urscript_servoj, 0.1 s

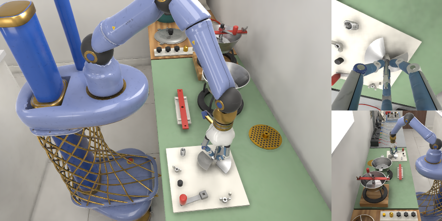R joints 20 46 -24 98 27 40 -50, 452 -295 70, 1 -1 -100, 99 -12 1, 14, tips 0 -14 147, 14 8 147, -13 8 146. Torso joints 595. Base. Camera 234 -757 755, 6 71 -70, 100 -9 -1
servoj([0.3421, 0.8061, -0.4126, 1.7160, 0.4631, 0.7035, -0.8752])
rq_move(229)
set_thumb([0.000, -0.014, 0.147])
set_index([0.014, 0.008, 0.147])
set_middle([-0.013, 0.008, 0.146])
set_torso([0.595])
set_base([0.000, 0.000, 0.0000])

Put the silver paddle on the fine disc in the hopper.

rq_move(244)
set_thumb([0.000, -0.009, 0.147])
set_index([0.010, 0.006, 0.147])
set_middle([-0.009, 0.006, 0.146])
